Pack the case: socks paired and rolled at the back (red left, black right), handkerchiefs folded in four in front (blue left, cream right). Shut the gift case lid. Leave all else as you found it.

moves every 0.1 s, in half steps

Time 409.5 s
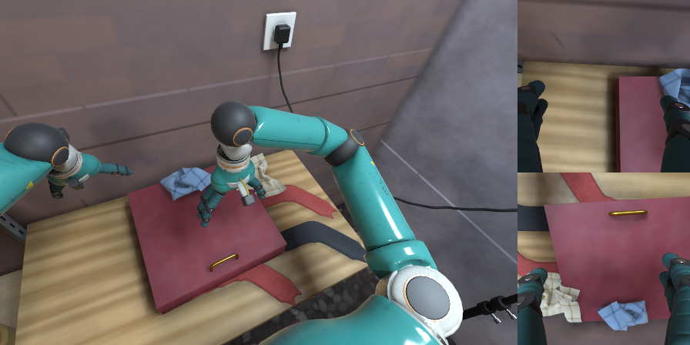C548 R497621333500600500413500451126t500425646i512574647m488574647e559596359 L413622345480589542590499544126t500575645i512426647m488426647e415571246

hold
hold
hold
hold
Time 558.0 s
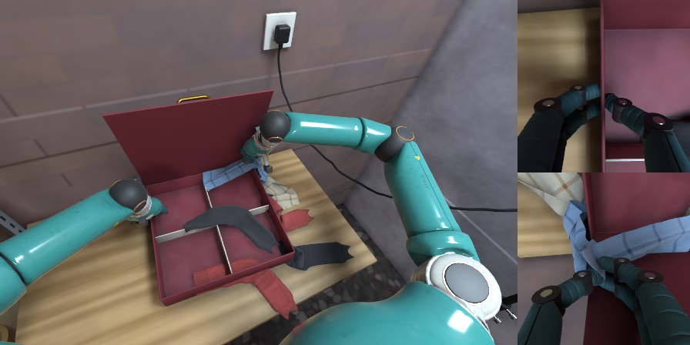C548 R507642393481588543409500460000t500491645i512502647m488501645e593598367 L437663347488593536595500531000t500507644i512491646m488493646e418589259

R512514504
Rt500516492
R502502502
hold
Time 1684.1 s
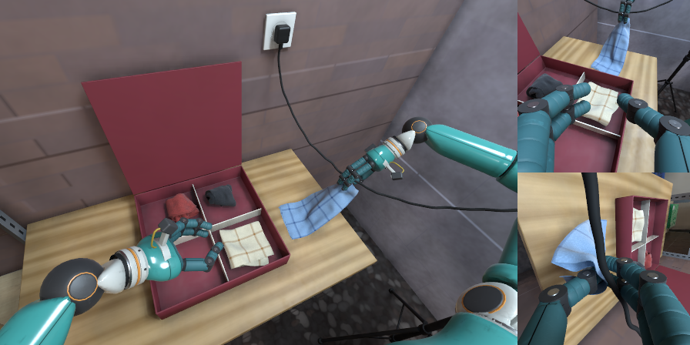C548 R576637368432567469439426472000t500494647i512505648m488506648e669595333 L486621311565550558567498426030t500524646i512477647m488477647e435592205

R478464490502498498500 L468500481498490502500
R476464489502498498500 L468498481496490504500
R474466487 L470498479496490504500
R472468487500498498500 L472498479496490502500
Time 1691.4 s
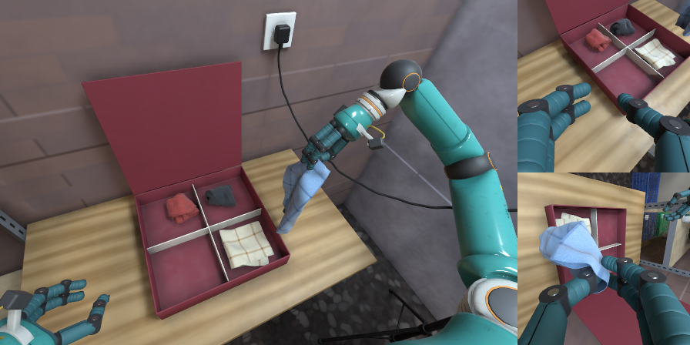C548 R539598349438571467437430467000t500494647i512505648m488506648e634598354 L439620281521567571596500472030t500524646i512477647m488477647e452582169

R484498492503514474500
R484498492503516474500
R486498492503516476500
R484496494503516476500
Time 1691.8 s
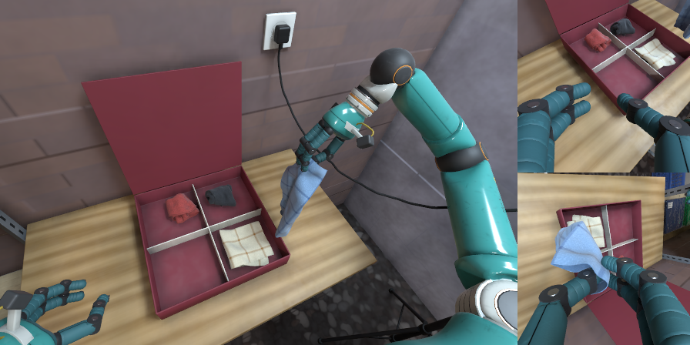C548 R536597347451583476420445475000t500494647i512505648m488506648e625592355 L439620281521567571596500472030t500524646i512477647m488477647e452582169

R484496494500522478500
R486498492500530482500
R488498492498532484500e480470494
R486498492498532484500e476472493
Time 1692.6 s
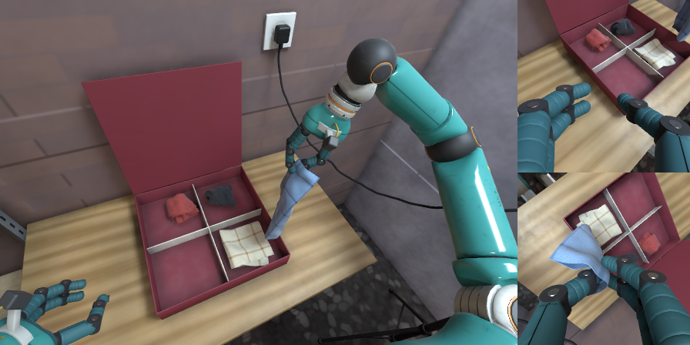C548 R530597344469595492406470515000t500494647i512505648m488505648e611582353 L439620281521567571596500472030t500524646i512477647m488477647e452582169

R486498494498532488500
R488500492498532492500
R488500492498532496500
R488498494498532496500
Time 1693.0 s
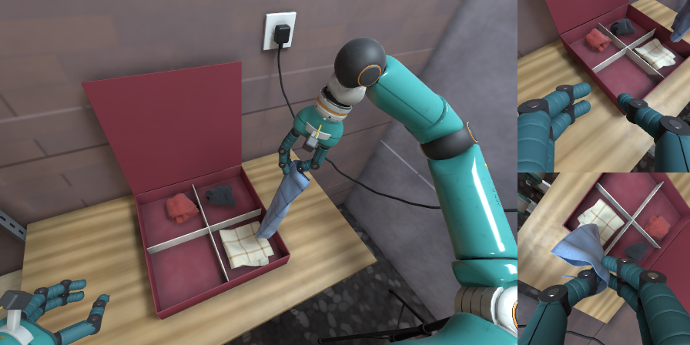C548 R527597343474596497411477539000t500494647i512505648m488505648e606578352 L439620281521567571596500472030t500524646i512477647m488477647e452582169

R488498494498532496500
R488500494498532496500
R488500494498530496500
R488500494496532496500e484482492
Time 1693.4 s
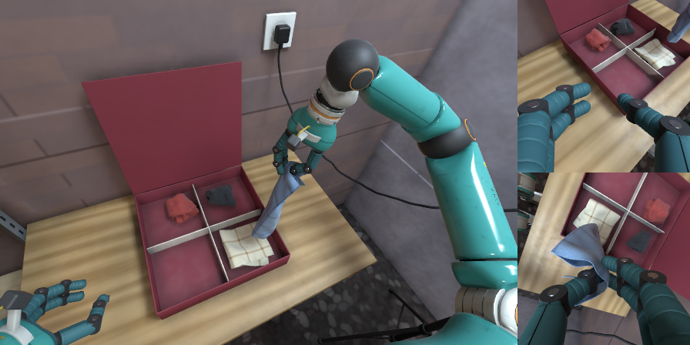C548 R524596342477597502422481559000t500494647i512505648m488505648e602576350 L439620281521567571596500472030t500524646i512477647m488477647e452582169

R486500494496532496500e486480492
R486500494498532496500e486476488
R488502494498532496500e492474486
R490500494496532498500e492480488
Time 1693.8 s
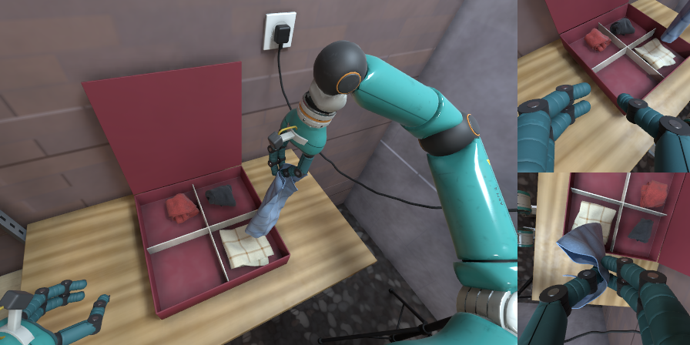C548 R522597341481598505438485577000t500494647i512505648m488505648e600571348 L439621281521567571596500472030t500524646i512477647m488477647e452582169

R490496494496532500500
R488500496496532500500
R488500496496530500500
R488502496494532500500
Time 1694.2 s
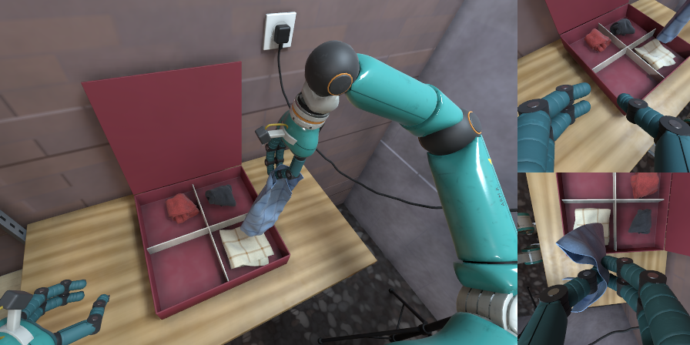C548 R520597339482598506456487589000t500494647i512505648m488505648e597569346 L439620281521567571596500472030t500524646i512477647m488477647e452582169

R488500496494532500500
R488500494496530500500
R488500494496532500500
R488500494496532500500
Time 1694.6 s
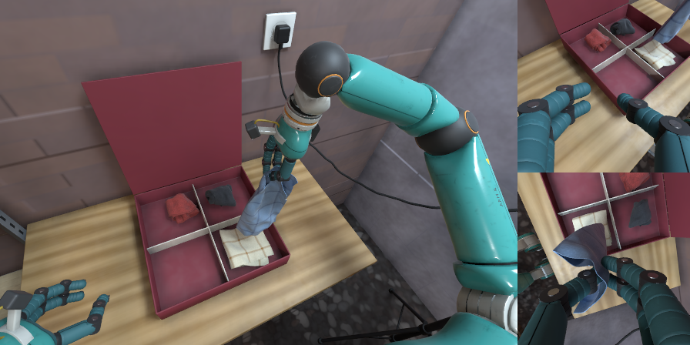C548 R517597338484599506481491598000t500494647i512505648m488505648e594568345 L439620281521567571596500472030t500524646i512477647m488477647e452582169

R488500494496532498500
R488502494494532498500e488488490
R488502494494532500500
R490500494494532500500
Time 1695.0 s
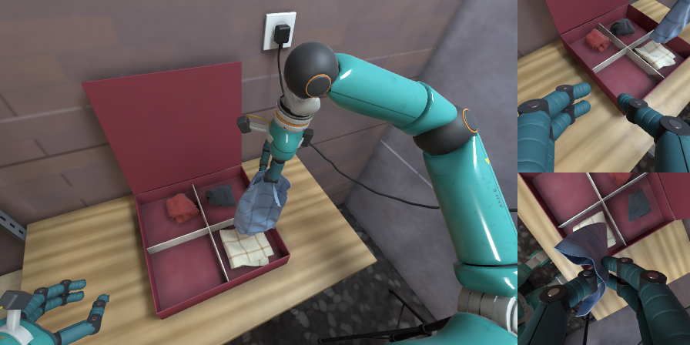C548 R514597337487599506505495600000t500495647i512505648m488505648e591566343 L439620281521567572596500472030t500524646i512477647m488477647e452582169

R490500496494530500500
R488502496494530500500
R488502494494532500500
R488502494494532500500
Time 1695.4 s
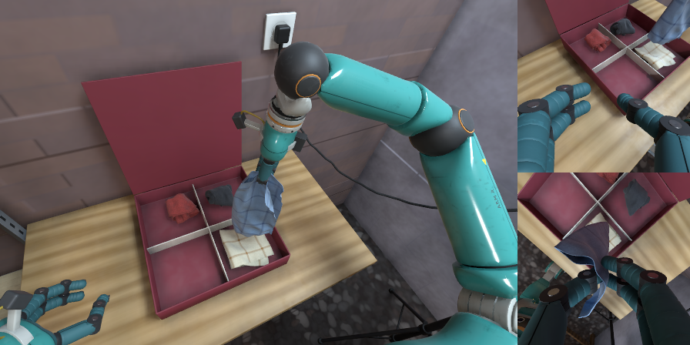C548 R512597336488599504529500596000t500495647i512505648m488505648e588565342 L439620281521567571596500472030t500524646i512477647m488477647e452582169

R488502496494532500500
R488502494494532500500
R488502494494530500500
R488502494494530498500
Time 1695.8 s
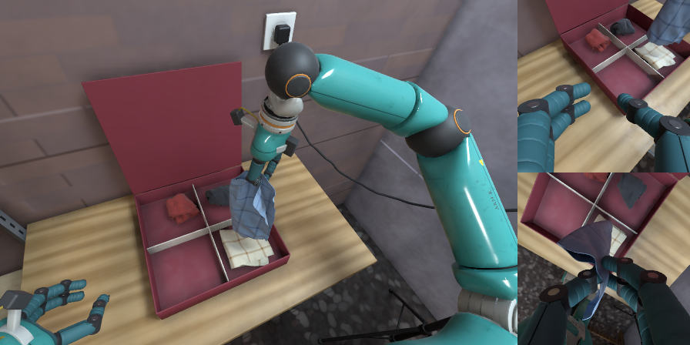C548 R509598334489599502551504586000t500495647i512505648m488505648e586565340 L439620281521567571596500472030t500524646i512477647m488477647e452582169

R488502496494530498500
R486502496494528498500
R486502494494528498500
R488504494494528498500e488492490
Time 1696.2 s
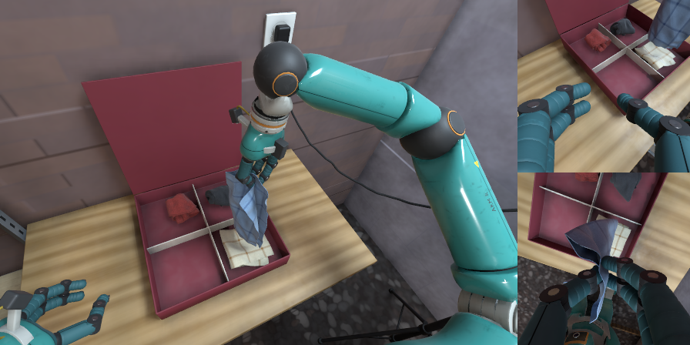C548 R506598333491600499569506572000t500495647i512505648m488505648e582565339 L439620281521567571596500472030t500524646i512477647m488477647e452582169

R488504496494528500500
R488502496494530500500
R488504494494530498500
R488504494496528498500
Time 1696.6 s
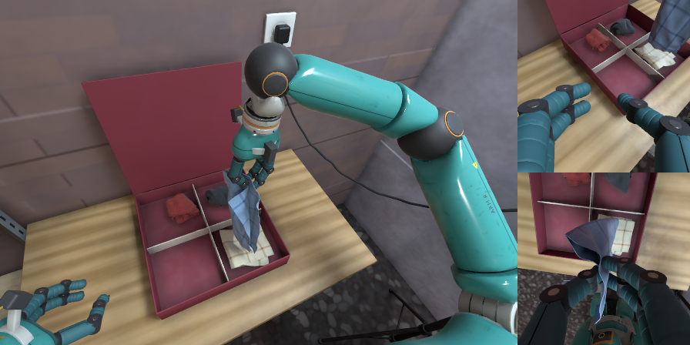C548 R504599332492600497583509555000t500495647i512505648m488505648e580564337 L439620281521567571596500472030t500524646i512477647m488477647e452582169

R494502496498516498500
R498500498498506500500
hold
hold
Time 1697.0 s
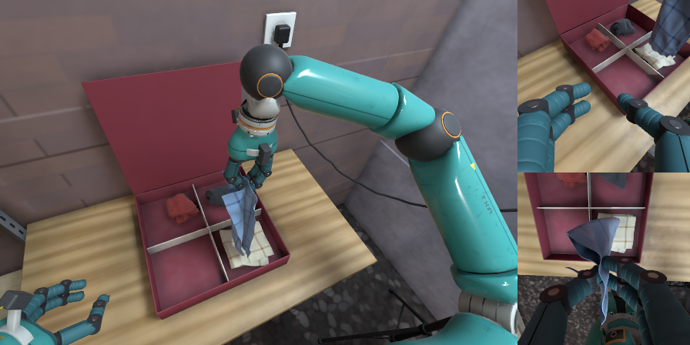C548 R503599331492600496587509548000t500495647i512505648m488505648e579564336 L439620281521567571596500472030t500524646i512477647m488477647e452582169

hold
hold
hold
hold
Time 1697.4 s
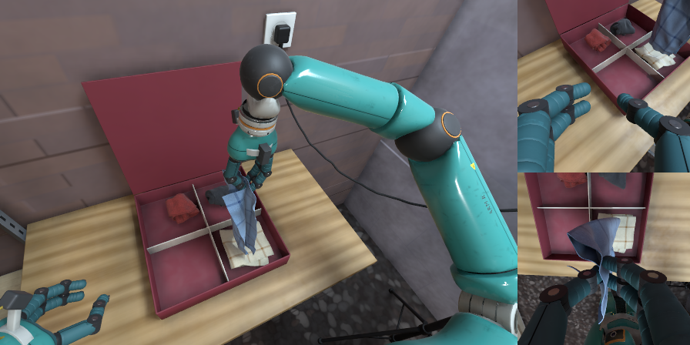C548 R503599331492600496587509548000t500495647i512505648m488505648e579564336 L439620281521567571596500472030t500524646i512477647m488477647e452582169

hold
hold
hold
hold
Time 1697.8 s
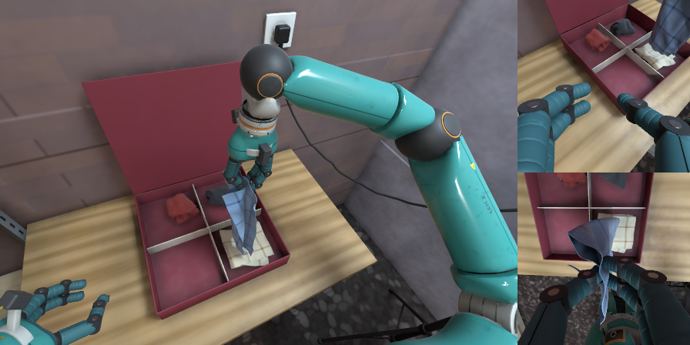C548 R503599331492600496587509548000t500495647i512505648m488505648e579564336 L439620281521567571596500472030t500524646i512477647m488477647e452582169

hold
hold
hold
hold
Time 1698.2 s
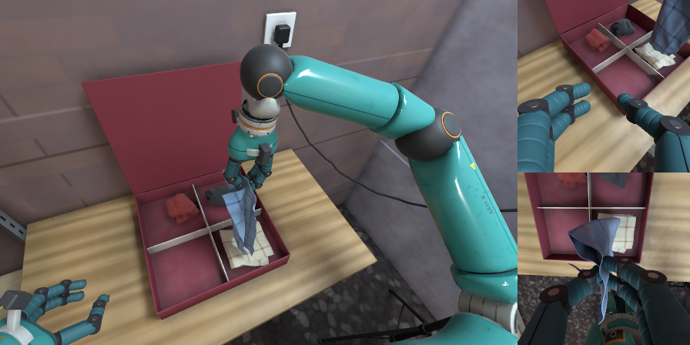C548 R503599331492600496587509548000t500495647i512505648m488505648e579564336 L439620281521567571596500472030t500524646i512477647m488477647e452582169

hold
hold
R492506496
R482514492500502502500
R476520491
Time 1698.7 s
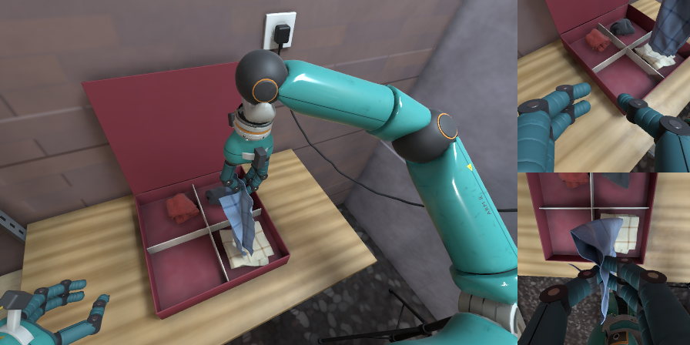C548 R501601330492600496587509548000t500495647i512505648m488505648e577564336 L439620281521567571596500472030t500524646i512477647m488477647e452582169

R476520491498502502500t500516492
R476518491
R478514492500500502500
R478514492500500504500
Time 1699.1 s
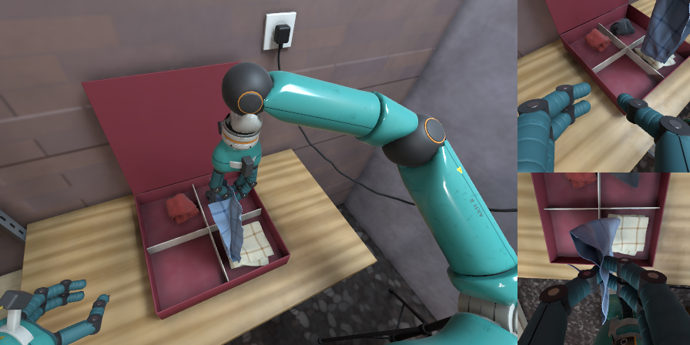C548 R495605328490599495587511547000t500495647i512505648m488505648e574566335 L439620281521567571596500472030t500524646i512477647m488477647e452582169

R476514489
R476512489498500502500
R474508487498500502500
R474506487
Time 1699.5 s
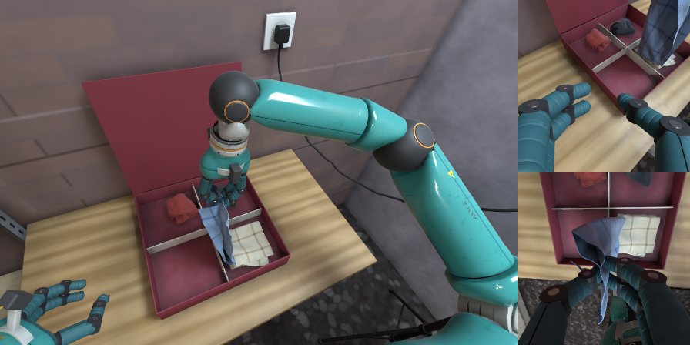C548 R490607326489599494587513547000t500495647i512505648m488505648e570568333 L439620281521567571596500472030t500524646i512477647m488477647e452582169

R476506489500500502500
R478508492500500504500
R478512492
R478514492498500502500
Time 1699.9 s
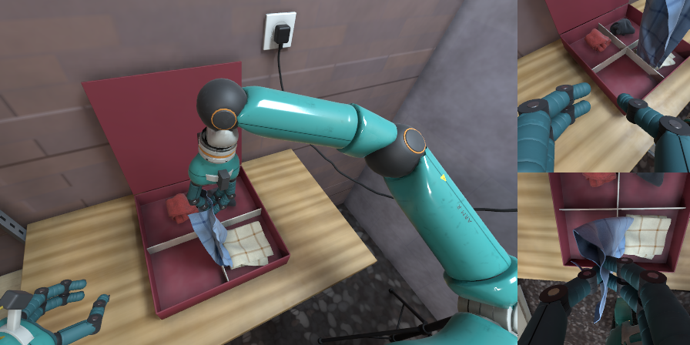C548 R486609324487599494587514547000t500495647i512505648m488505648e566570331 L439620281521567571596500472030t500524646i512477647m488477647e452582169

R478516492498500502500e486504490
R480518492
R482520492500500502500
R482522492500500504500
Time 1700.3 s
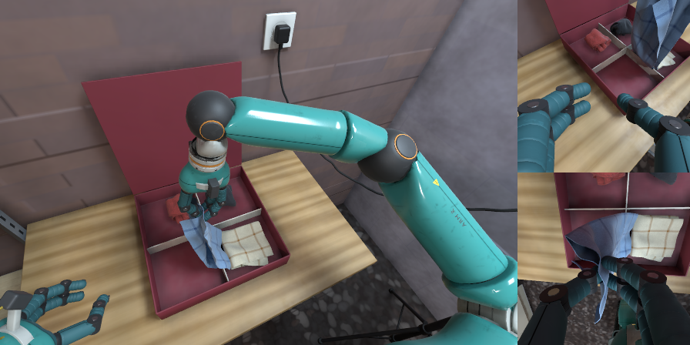C548 R481613322486599493587516547000t500495647i512505648m488505648e562571329 L439620281521567571596500472030t500524646i512477647m488477647e452582169

R482524492
R482524490498500502500
R482526492
R482526492498500502500
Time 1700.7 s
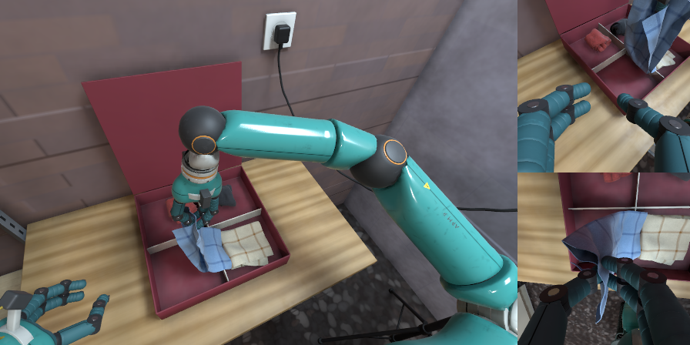C548 R477618320484598492587518547000t500495647i512505648m488505648e560574329 L439620281521567571596500472030t500524646i512477647m488477647e452582169

R482526490500500504500
R482522490
R484520492500500502500
R484518494
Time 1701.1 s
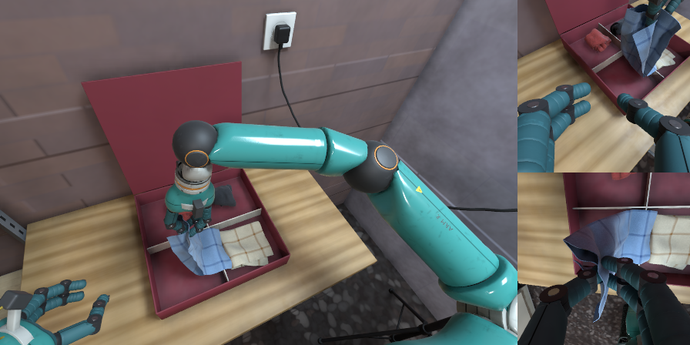C548 R473623318482598492586519547000t500495647i512505648m488505648e557577328 L439620281521567571596500472030t500524646i512477647m488477647e452582169

R486518494498500502500
R486518492
R486516492
R492510496
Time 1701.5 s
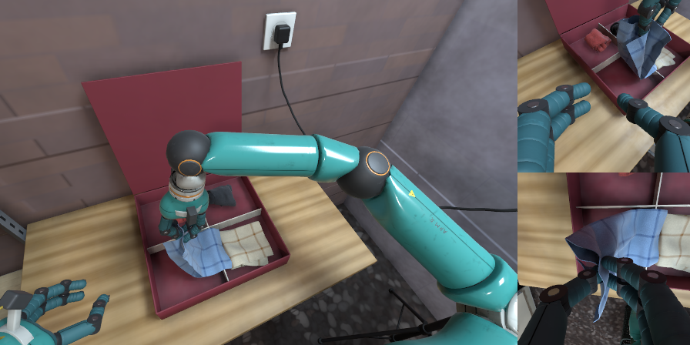C548 R470628316482598491586521547000t500495647i512505648m488505648e555580327 L439620281521567571596500472030t500524646i512477647m488477647e452582169

hold
R500500500
hold
hold
hold
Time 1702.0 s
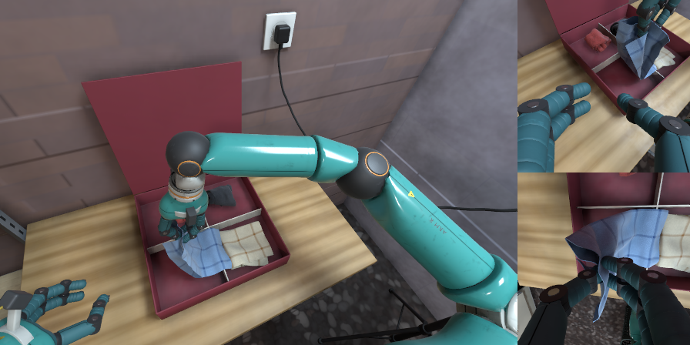C548 R470628316481598491586521547000t500495647i512505648m488505648e555580327 L439620281521567571596500472030t500524646i512477647m488477647e452582169

R492506494500500502500
R482512488498500504500
R478514484498498504500
R478514484498498506500
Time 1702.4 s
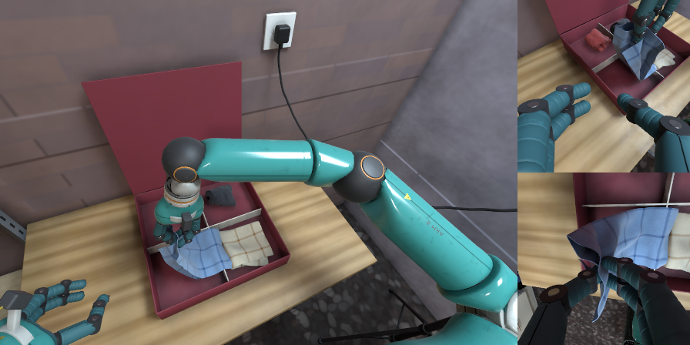C548 R467630314480597490585523547000t500495647i512505648m488505648e553582325 L439620281521567571596500472030t500524646i512477647m488477647e452582169

R480516484498498506500
R478518482498498506500
R476514481498498506500e490504488
R478514484498498506500
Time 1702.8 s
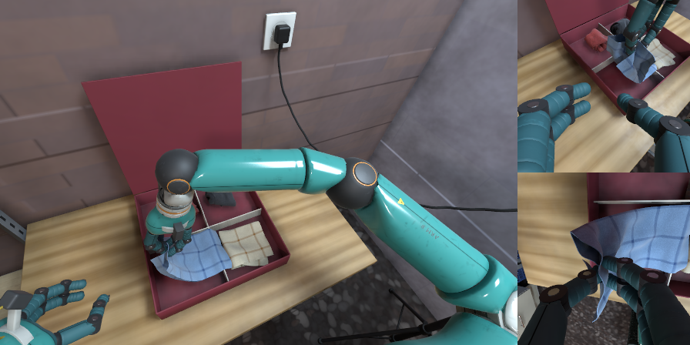C548 R462633310476596488583527548000t500495647i512505648m488505648e550584323 L439620281521567571596500472030t500524646i512477647m488477647e452582169

R480514486498498508500
R482518486498498508500
R482520486498498508500
R480520486498498508500
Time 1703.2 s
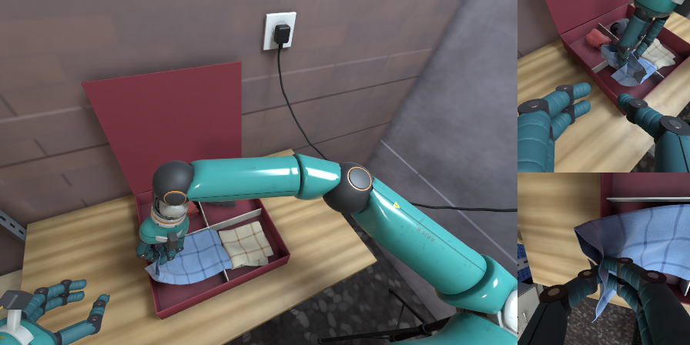C548 R458637307471595486581532549000t500495647i512505648m488505648e549587323 L439620281521567571596500472030t500524646i512477647m488477647e452582169

R482518488496498508500
R484518490496498508500
R484520492498498508500
R486520492498498508500
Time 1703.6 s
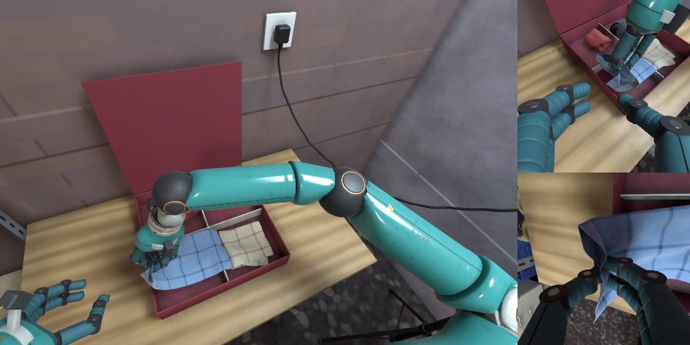C548 R454641304465592483578538549000t500495647i512505648m488505648e548590323 L439620281521567571596500472030t500524646i512477647m488477647e452582169

R492512494
hold
R500500500
hold
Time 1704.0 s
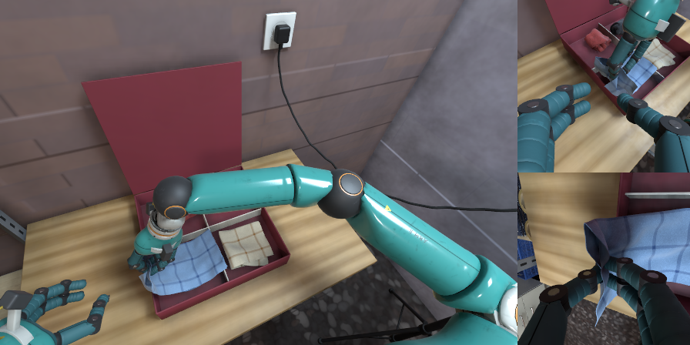C548 R453643304464591482577540549000t500495647i512505648m488505648e548592323 L439620281521567571596500472030t500524646i512477647m488477647e452582169

hold
R500500500
hold
hold
hold
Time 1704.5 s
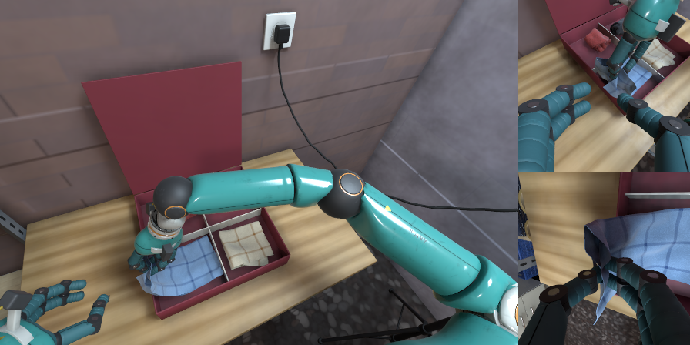C548 R453643304464591482577540549000t500495647i512505648m488505648e548592323 L439620281521567571596500472030t500524646i512477647m488477647e452582169

R490500496500498502500
R482502492500496506500
R480508492498496508500
R486512498498496510500
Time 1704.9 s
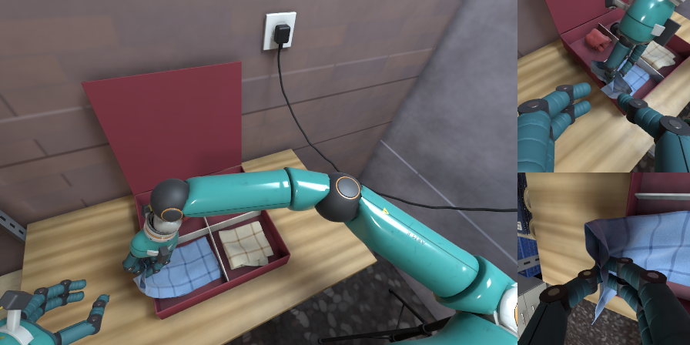C548 R450643302461590481575543551000t500495647i512505648m488505648e547593322 L439620281521567571596500472030t500524646i512477647m488477647e452582169

R498520506498492514500
R508524512498490518500
R514520514498490516500
R516512512500490514500
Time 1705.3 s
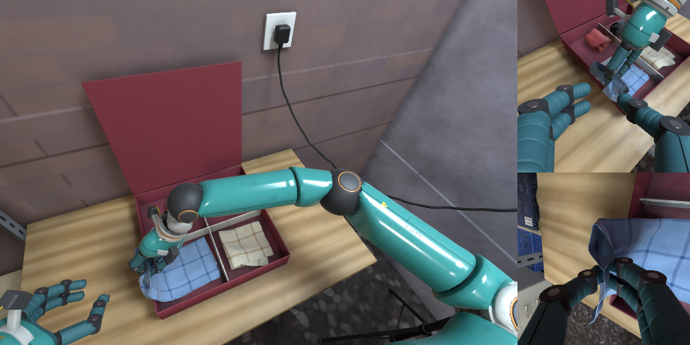C548 R450647304453586478567551554000t500495647i512505648m488505648e552598329 L439620281521567571596500472030t500524646i512477647m488477647e452582169

R516510512500492512500
R518508512498492512500e531506533
R520508512498492512500e535506533
R522508512500492512500e537512533
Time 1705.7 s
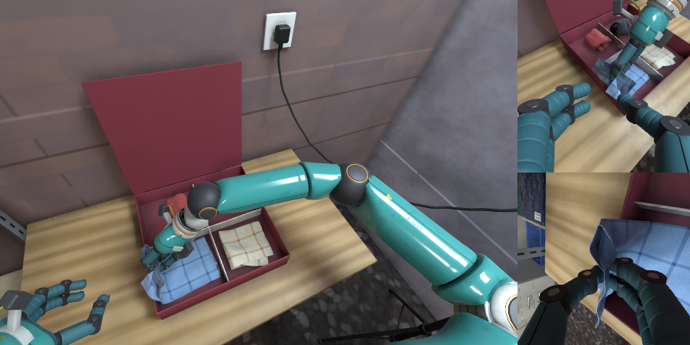C548 R454649307446580473557558558000t500495646i512505648m488505648e559600337 L439620281521567571596500472030t500524646i512477647m488477647e452582169

R524508513500494512500
R524508515500494512500
R526506515500494512500
R528508515500494512500
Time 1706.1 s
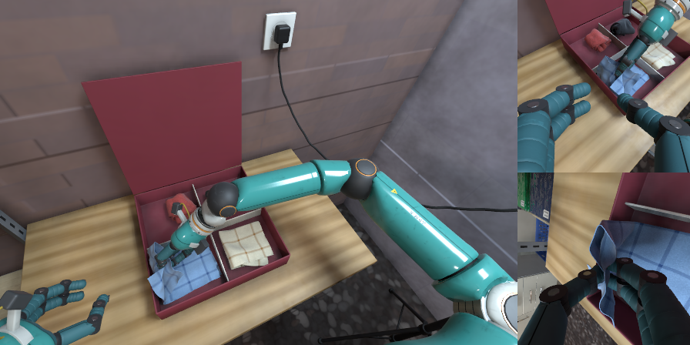C548 R459651310440575471549563561000t500495646i512505648m488505648e567603343 L439620281521567572596500472030t500524646i512477647m488477647e452582169

R526508515500494510500
R524508515500494510500
R522508512
R524512513498500504500
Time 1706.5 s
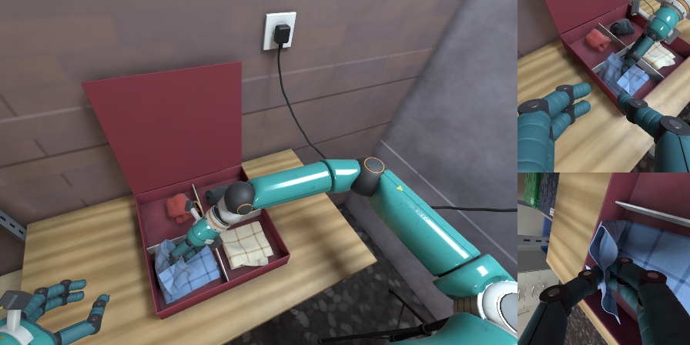C548 R465652313436571469542566563000t500495646i512505648m488506648e574606348 L439620281521567572596500472030t500524646i512477647m488477647e452582169

R524512513498500504500
R522512512498500504500
R512506508
hold
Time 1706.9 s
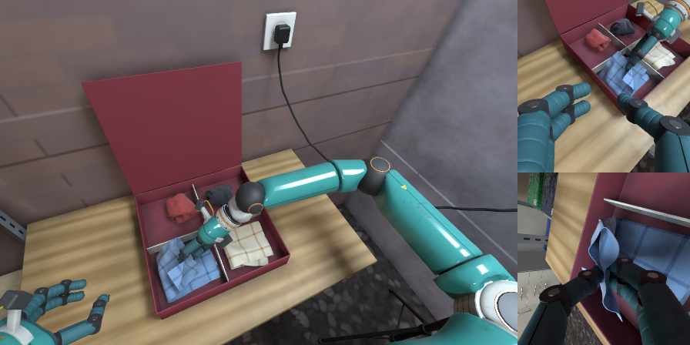C548 R469655315434568468540568561000t500495646i512505648m488506648e580609351 L439620281521567571596500472030t500524646i512477647m488477647e452582169

hold
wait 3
R502500500
R508504502504496504500
R514508506506492508500
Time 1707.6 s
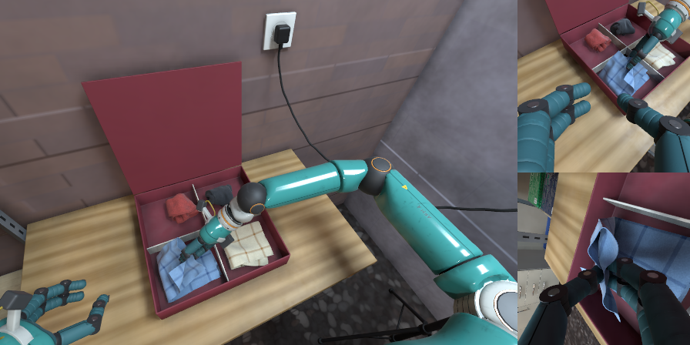C548 R469655315434568468539567563000t500495646i512505648m488506648e580609351 L439620281521567571596500472030t500524646i512477647m488477647e452582169

R516510508506490510500
R516510508508490508500
R516508508508490508500
R514508508508490510500e522506506
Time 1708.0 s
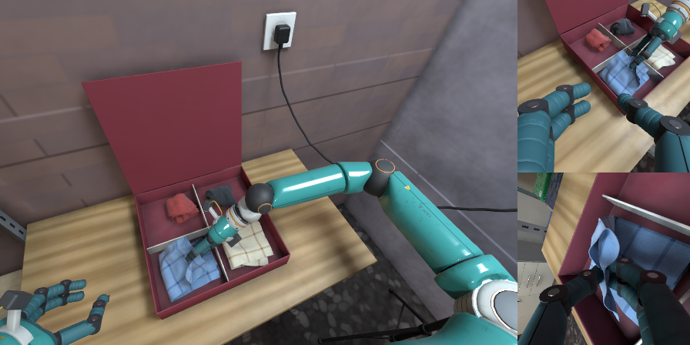C548 R473657317432565466528566570000t500495646i512505648m488506648e585612353 L439620281521567572596500472030t500524646i512477647m488477647e452582169

R516508508508490510500e522506506
R514508506508490508500
R508506504506494506500
R502500502
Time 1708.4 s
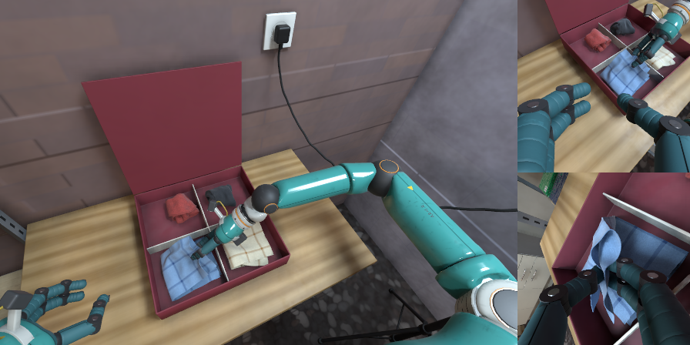C548 R475658318430563466521564574000t500495646i512505648m488506648e589614354 L439620281521567571596500472030t500524646i512477647m488477647e452582169

R500500500500500500500
hold
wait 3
R500500500500502498500
R502502500494508490500
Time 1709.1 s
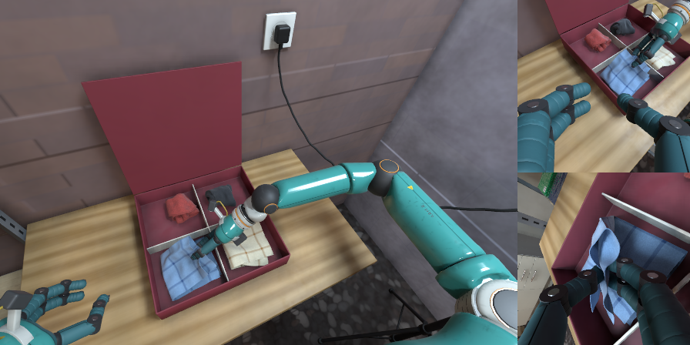C548 R476658318431564466523564574000t500495646i512505648m488506648e589613354 L439620281521567571596500472030t500524646i512477647m488477647e452582169

R502504500490514484500
R502506502488518480500
R504506502488518478500
R502504502490518480500
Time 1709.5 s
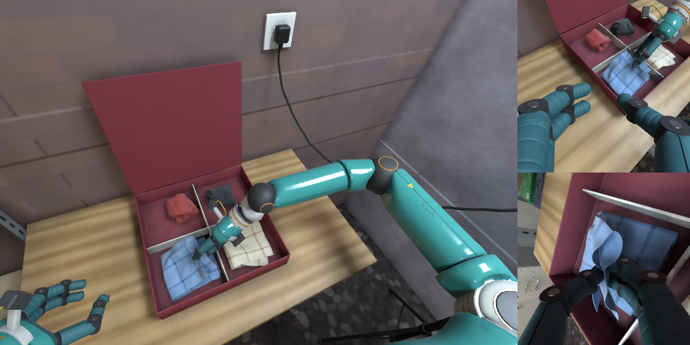C548 R476660319437571469542565564000t500495646i512505648m488506648e586610353 L439620281521567571596500472030t500524646i512477647m488477647e452582169

R502506502492518480500
R502506502492518480500
R502506502492516482500
R502504502494514484500
